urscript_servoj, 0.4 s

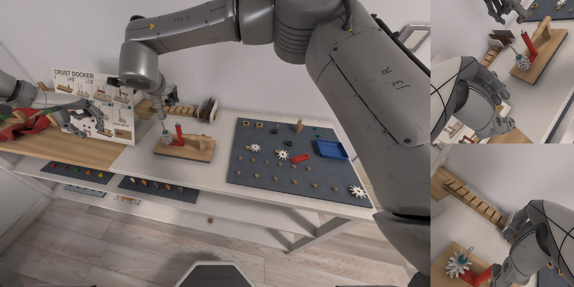R joints 117 16 -92 75 -102 74 -85, 617 183 205, 7 4 -100, 99 -13 7, 29, tips 15 19 122, 16 82 124, 7 47 80, -11 44 71. L joints 117 107 -126 108 -55 43 145, 511 407 203, 0 0 -100, -78 62 0, 30, tips 15 -28 135, 26 -74 136, 7 -74 135, -11 -44 71. Torso joints 631. Base. Head 0 46. Camera 135 4 531, 70 0 -72, 0 -100 0
servoj([2.0354, 0.2805, -1.6108, 1.3022, -1.7766, 1.2969, -1.4800]) # right
rq_move(184) # right
set_thumb([0.015, 0.019, 0.122]) # right
set_index([0.016, 0.082, 0.124]) # right
set_middle([0.007, 0.047, 0.080]) # right
set_ring([-0.011, 0.044, 0.071]) # right
servoj([2.0406, 1.8661, -2.2005, 1.8777, -0.9620, 0.7576, 2.5334]) # left
rq_move(182) # left
set_thumb([0.015, -0.028, 0.135]) # left
set_index([0.026, -0.074, 0.136]) # left
set_middle([0.007, -0.074, 0.135]) # left
set_ring([-0.011, -0.044, 0.071]) # left
set_torso([0.631])
set_base([0.000, 0.000, 0.0000])
set_head([0.0024, 0.7970])

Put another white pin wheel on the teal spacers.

servoj([2.0446, 0.4969, -1.6594, 1.6338, -1.7898, 1.3013, -1.3336]) # right
rq_move(183) # right
set_ring([-0.011, 0.044, 0.070]) # right
servoj([2.0404, 1.8664, -2.2005, 1.8766, -0.9617, 0.7583, 2.5321]) # left
set_base([0.000, 0.000, 0.0003])
set_head([0.0035, 0.7967])
